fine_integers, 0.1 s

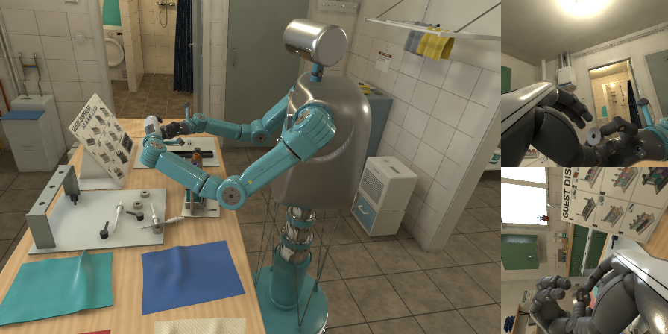R 577 34 254, -5 89 44, 79 31 -53, 10, tips 18 29 107, 18 63 108, 6 45 63. L 577 45 263, 3 -89 -46, -61 35 -71, 38, tips 15 -20 124, 24 -74 125, 7 -73 126. Base. Camera 143 1079 740, 7 -87 -49, -99 -13 8
57702,3384,25421,-10054,-5487,-7899,1025,1788,2883,10682,1785,6342,10767,630,4474,6294,57741,4518,26259,8053,-23153,14143,3822,1520,-2013,12403,2385,-7351,12528,660,-7319,12564,0,0,0

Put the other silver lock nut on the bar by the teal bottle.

57698,3383,25428,-10054,-5489,-7900,0,1780,3276,10503,1867,5858,10549,632,4430,6319,57688,4161,26210,8071,-23140,14167,3678,1520,-2113,12403,2385,-7201,12528,656,-7326,12569,-13,-18,4
